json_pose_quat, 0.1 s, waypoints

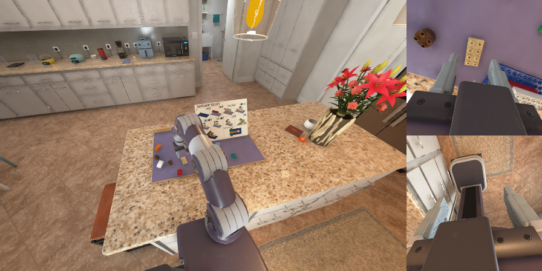R 329 -114 1221, 0 0 -100, 0 -100 0, 94. L -39 666 1001, 0 0 -100, 98 19 0, 52. Base. Head 76 45. Camera -41 82 1743, 17 69 -70, 97 -24 0
{"right": {"position": [0.329, -0.114, 1.221], "rotation": [0.001, 1.000, 0.000, 0.000], "gripper": 0.094}, "left": {"position": [-0.039, 0.666, 1.001], "rotation": [0.002, 0.635, 0.773, -0.001], "gripper": 0.052}, "base": [0.000, 0.000, 0.000], "head": [1.327, 0.781]}

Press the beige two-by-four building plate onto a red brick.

{"right": {"position": [0.330, -0.115, 1.221]}, "left": {"position": [-0.039, 0.666, 0.994], "rotation": [0.000, 0.640, 0.768, 0.001], "gripper": 0.055}}
